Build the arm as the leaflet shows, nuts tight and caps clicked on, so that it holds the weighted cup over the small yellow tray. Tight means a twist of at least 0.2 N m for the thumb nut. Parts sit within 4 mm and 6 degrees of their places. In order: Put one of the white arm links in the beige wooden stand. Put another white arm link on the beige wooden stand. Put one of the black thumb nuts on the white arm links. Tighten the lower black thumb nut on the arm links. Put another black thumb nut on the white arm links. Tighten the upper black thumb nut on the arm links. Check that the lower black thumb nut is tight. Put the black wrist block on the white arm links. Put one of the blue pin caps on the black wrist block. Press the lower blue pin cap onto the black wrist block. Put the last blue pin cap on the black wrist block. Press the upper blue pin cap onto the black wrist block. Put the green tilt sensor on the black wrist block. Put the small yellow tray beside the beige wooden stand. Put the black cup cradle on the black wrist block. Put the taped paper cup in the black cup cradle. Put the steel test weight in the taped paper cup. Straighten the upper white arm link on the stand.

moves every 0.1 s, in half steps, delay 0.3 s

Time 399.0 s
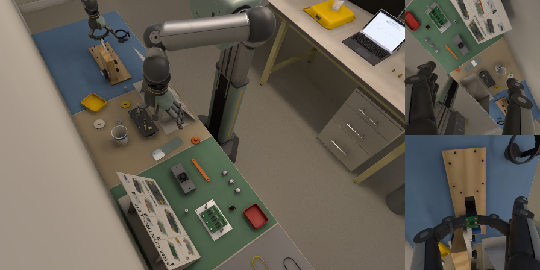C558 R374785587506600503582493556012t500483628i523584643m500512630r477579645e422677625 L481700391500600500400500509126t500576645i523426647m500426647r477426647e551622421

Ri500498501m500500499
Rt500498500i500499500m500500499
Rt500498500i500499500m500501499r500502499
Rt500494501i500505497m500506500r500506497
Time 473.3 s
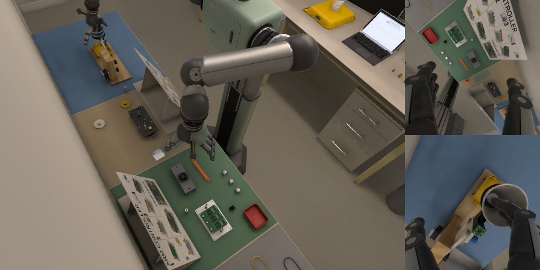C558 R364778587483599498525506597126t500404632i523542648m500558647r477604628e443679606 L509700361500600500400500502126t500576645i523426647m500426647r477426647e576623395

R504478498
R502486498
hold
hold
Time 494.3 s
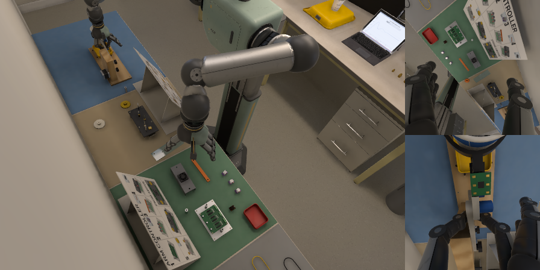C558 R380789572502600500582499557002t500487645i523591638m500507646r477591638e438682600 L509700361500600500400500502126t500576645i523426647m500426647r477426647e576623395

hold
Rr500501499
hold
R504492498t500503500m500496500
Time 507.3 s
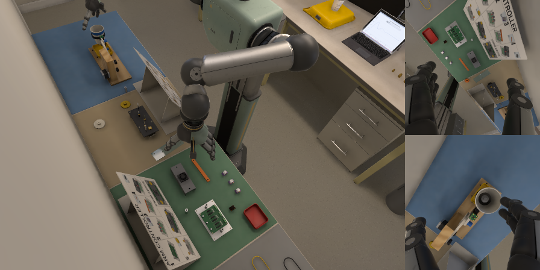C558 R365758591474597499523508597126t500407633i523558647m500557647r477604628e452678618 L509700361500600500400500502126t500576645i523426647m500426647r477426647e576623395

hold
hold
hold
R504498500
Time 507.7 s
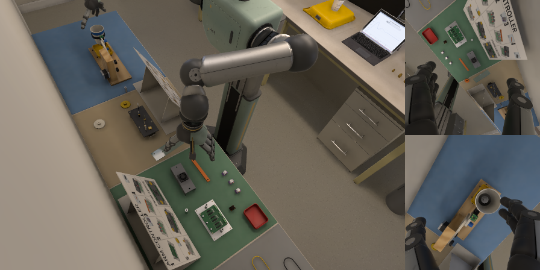C558 R365757591473596500526508596126t500407633i523558647m500557647r477604628e453678618 L509700361500600500400500502126t500576645i523426647m500426647r477426647e576623395

R504498500
hold
hold
hold
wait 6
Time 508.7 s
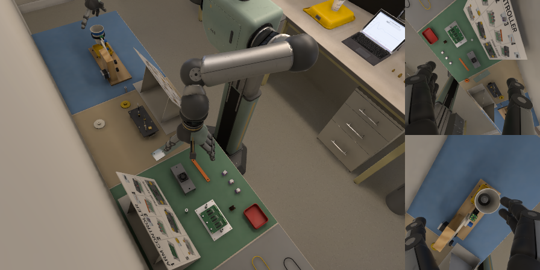C558 R365757592473596500526508596126t500407633i523558647m500557647r477604628e453678618 L509700361500600500400500502126t500576645i523426647m500426647r477426647e576623395

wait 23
R507504495498494498500
R509512491494486497500
R510522487489480495500
R510526485487478494500
R510528483487476494500
R510528483487476494500
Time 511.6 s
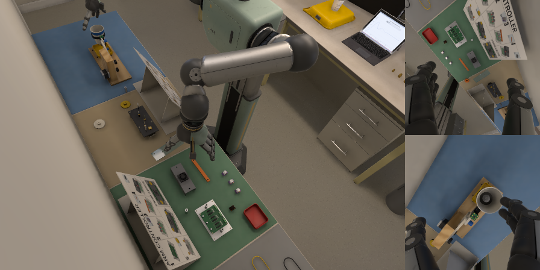C558 R366758591474597497522509597126t500407633i523558647m500557647r477604628e453678618 L509700361500600500400500502126t500576645i523426647m500426647r477426647e576623395

R510530487489482495500
R507532491490490497500
R505532495492496499500
R504532498
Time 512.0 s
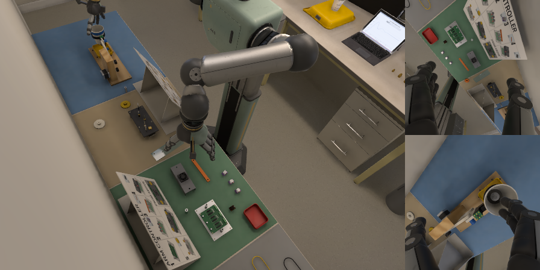C558 R367766587482597482504519598126t500407633i523558647m500557647r477604628e452679617 L509700361500600500400500502126t500576645i523426647m500426647r477426647e576623395

R504534498496500502500
R504534498496500502500
R504534498496500502500
R504534498496500500500
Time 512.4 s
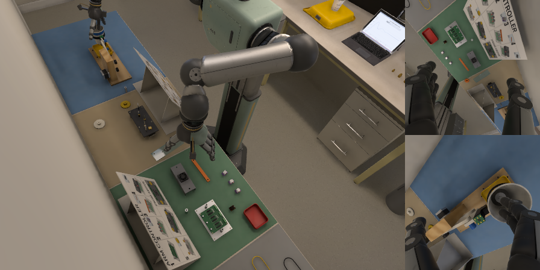C558 R368773585484596477501523597126t500407633i523558647m500557647r477604628e450680615 L509700361500600500400500502126t500576645i523426647m500426647r477426647e576623395

R504534500496500500500
R502532500
R504530498498500502500
R504526498
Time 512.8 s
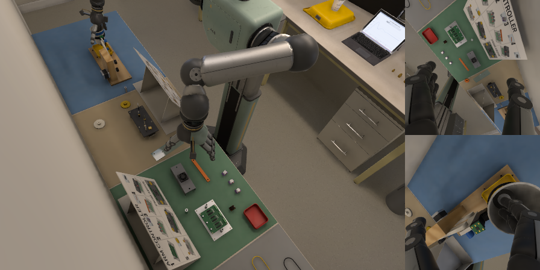C558 R368782585484595473501527596126t500407633i523558647m500557647r477604628e449681614 L509700361500600500400500502126t500576645i523426647m500426647r477426647e576623395

R504520500e487500490
R502514500
hold
hold
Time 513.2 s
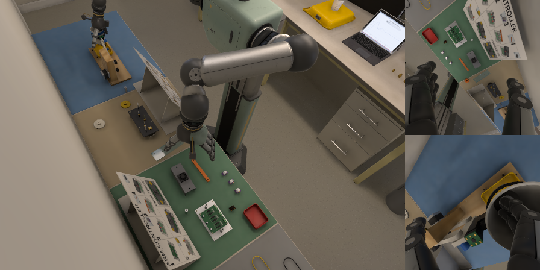C558 R368789585484595472501528596126t500407633i523558647m500557647r477604628e448683612 L509700361500600500400500502126t500576645i523426647m500426647r477426647e576623395

hold
R504498500502500500500
R504500500
R502500500504500500500
R502500500506500499500
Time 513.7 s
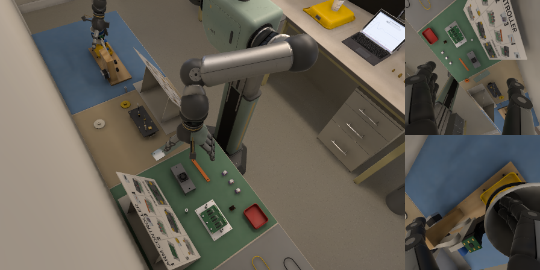C558 R368790585483595472501528596126t500407633i523558647m500557647r477604628e447683611 L509700361500600500400500502126t500576645i523426647m500426647r477426647e576623395

R502500500508500499500
R502500500
R504500500504500500500
R504500500504500500500
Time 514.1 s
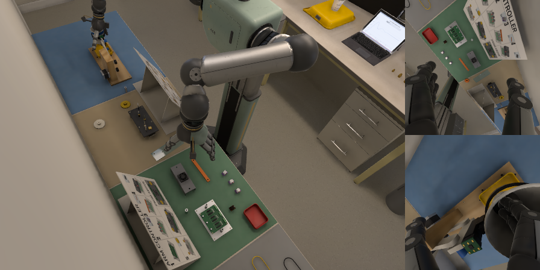C558 R368791585484595475501526597126t500407633i523558647m500557647r477604628e446683610 L509700361500600500400500502126t500576645i523426647m500426647r477426647e576623395

hold
hold
R504486500496500502500
R504472498492500501500
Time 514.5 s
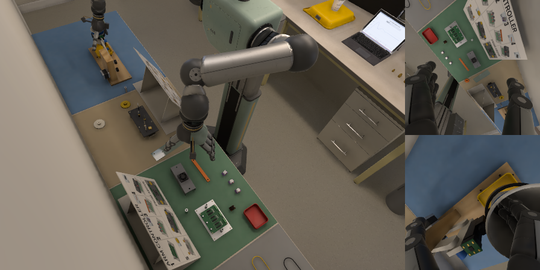C558 R368792585484596479501522598126t500407633i523558647m500557647r477604628e445683610 L509700361500600500400500502126t500576645i523426647m500426647r477426647e576623395

R504458498
R502448498
R504446500
R504446500
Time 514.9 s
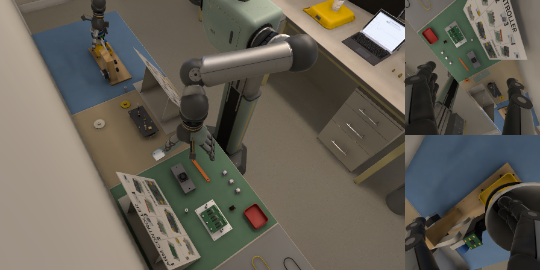C558 R368789585484596476501524597126t500407633i523558647m500557647r477604628e447682611 L508700361500600500400500502126t500576645i523426647m500426647r477426647e576623395

R504448500506500499500
R502450502514500500500
R502454504522502501500
R503458510526504501500
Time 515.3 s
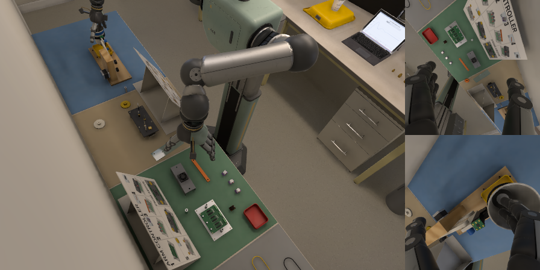C558 R368777585483596476501525597126t500407633i523558647m500557647r477604628e450681615 L509700361500600500400500502126t500576645i523426647m500426647r477426647e576623395

R499454512520514504500
R496454514511524507500
R496456514505526511500
R496460514501526510500
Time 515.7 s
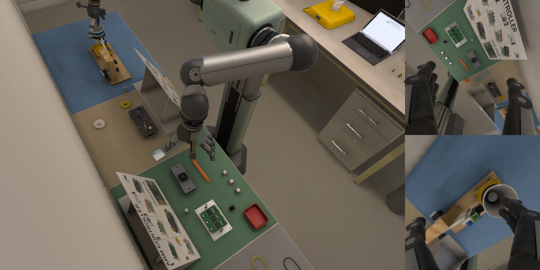C558 R367767588482598492503509600126t500407633i523558647m500557647r477604628e449679615 L509700361500600500400500502126t500576645i523426647m500426647r477426647e576623395

R497470512501520508500
R497478506501514506500
R500488502
R502494500500502500500
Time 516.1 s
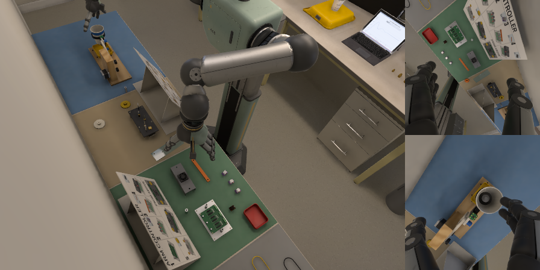C558 R366759591474597499522507597126t500407633i523558647m500557647r477604628e452679617 L509700361500600500400500502126t500576645i523426647m500426647r477426647e576623395

hold
hold
Rt500512507i500523495m500509500r500499501
Rt500522511i500541485m500512500
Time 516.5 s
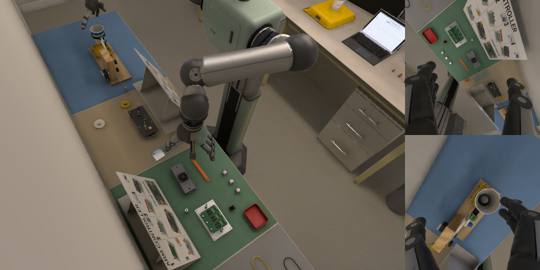C558 R365757591472596500526507596126t500407633i523558647m500557647r477604628e453678618 L509700361500600500400500502126t500576645i523426647m500426647r477426647e576623395

Rt500514509i500534487m500514500
Rt500509506i500522488m500508500
Rt500503503m500505500
Ri500506496
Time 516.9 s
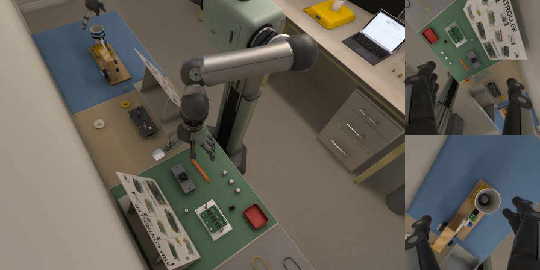C558 R365757592473596500526507596126t500419640i523586640m500567647r477603629e453678618 L509700361500600500400500502126t500576645i523426647m500426647r477426647e576623395

Ri500504496
Rt500501501
hold
R507500493498506498500t500503500m500498500
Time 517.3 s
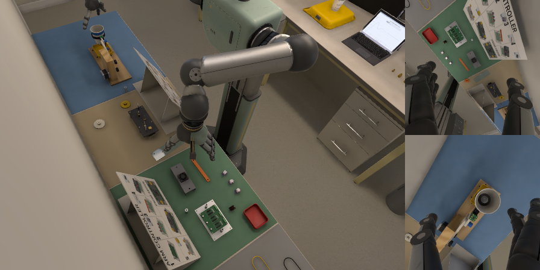C558 R365757591473596500526507596126t500423644i523600631m500574646r477603629e453678618 L509700361500600500400500502126t500576645i523426647m500426647r477426647e576623395

R524518465491528489500t500506500m500495500
R542536434486552480500t500509500m500492500
R553542424487566474500t500510500m500490500
R554538432493568475500t500511500m500489500
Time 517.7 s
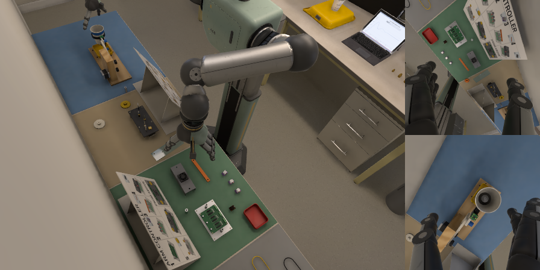C558 R366758590474597500530508595126t500426645i523598633m500573647r477603629e452678618 L509700361500600500400500502126t500576645i523426647m500426647r477426647e576623395

R548544449497560477500t500509500m500489500e467496460
R540552466500548484500t500507500m500489500e472498462
R524542485501526492500t500506500m500489500
R513530495500510496500t500506500m500489500
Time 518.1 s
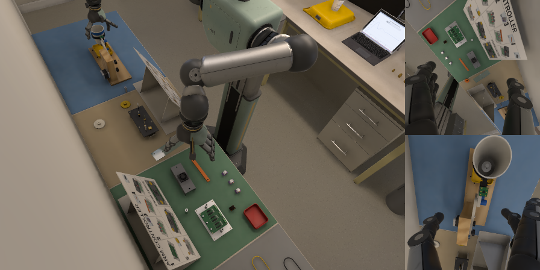C558 R377767575492600501572505570105t500437645i523598633m500560647r477603629e446678610 L509700361500600500400500502126t500576645i523426647m500426647r477426647e576623395

R504514500t500507500m500489500
Rt500508500m500489500
Rt500508500m500488500
Rt500509500m500488500
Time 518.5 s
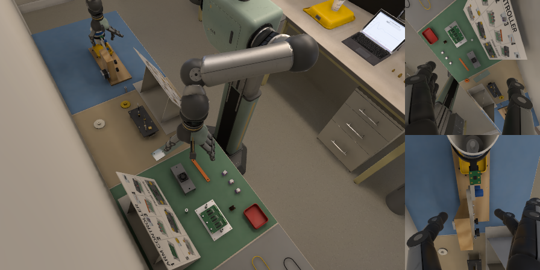C558 R381776572499600502583500556086t500444646i523598633m500547647r477603629e442678605 L509700361500600500400500502126t500576645i523426647m500426647r477426647e576623395

R504496500t500509500m500488500
Rt500509500m500488500
Rt500508500m500488500
Rt500509499m500494499
